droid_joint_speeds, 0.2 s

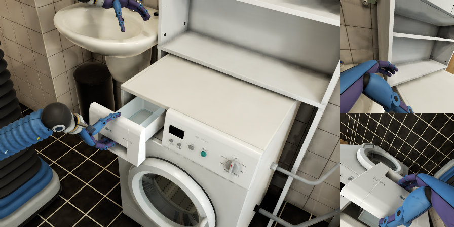R joints 43 11 -40 95 56 -80 151, 750 164 107, 21 96 -19, -4 -19 -98, 93, tips 15 -9 143, 23 98 142, 6 99 142, -10 100 137. L joints 2 73 10 144 18 -98 133, 562 511 329, 78 -1 -63, -11 -99 -13, 116, tips 15 27 139, 23 -111 142, 6 -111 142, -11 -111 137. Torso joints 298. Camera 1348 -429 844, -42 66 -63, 82 56 5

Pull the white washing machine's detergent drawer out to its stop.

[-0.06, 0.17, 0.12, 0.09, 0.13, -0.05, -0.11, 0.33, 0.000, 0.000, 0.000, 0.000, 0.000, 0.000, 0.000, 0.000, 0.000, 0.000, 0.000, 0.000, 0.00, 0.00, 0.00, 0.00, 0.00, 0.00, 0.00, 0.00, 0.000, 0.000, 0.000, 0.000, 0.000, 0.000, 0.000, 0.000, 0.000, 0.000, 0.000, 0.000, 0.000]
